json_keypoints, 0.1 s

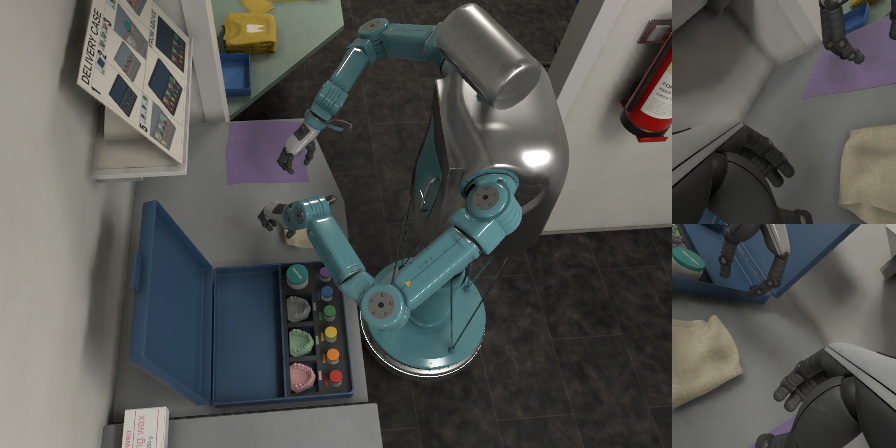R 457 -119 105, 3 2 -100, 85 52 4, 36, tips 15 21 124, 21 72 125, 4 72 125. L 501 94 107, 1 -1 -100, -81 58 -1, 36, tips 15 -21 124, 21 -72 125, 4 -73 125. Base. Camera 430 937 1454, -5 -54 -84, -100 3 4
{"right": {"points": [453.4, -121.9, 224.5, 432.9, -133.8, 103.6, 480.7, -104.5, 105.6], "thumb": [15.0, 21.1, 124.0], "index": [21.2, 72.4, 125.4], "middle": [3.9, 72.1, 125.1]}, "left": {"points": [500.8, 94.5, 227.4, 478.4, 109.9, 107.1, 524.3, 77.2, 107.6], "thumb": [15.0, -21.1, 124.3], "index": [21.1, -72.3, 125.5], "middle": [3.9, -72.6, 125.0]}, "base": [0.0, 0.0, 0.000]}

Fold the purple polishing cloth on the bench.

{"right": {"points": [466.9, -117.8, 225.5, 443.7, -127.2, 104.9, 495.0, -105.0, 106.3], "thumb": [15.1, 21.2, 124.0], "index": [21.1, 72.9, 125.7], "middle": [3.9, 72.2, 125.0]}, "left": {"points": [498.1, 102.7, 227.4, 473.7, 114.6, 107.1, 524.0, 89.0, 107.6], "thumb": [15.0, -21.2, 124.3], "index": [21.2, -72.1, 125.1], "middle": [3.9, -72.7, 125.0]}, "base": [-0.2, 0.0, 0.000]}
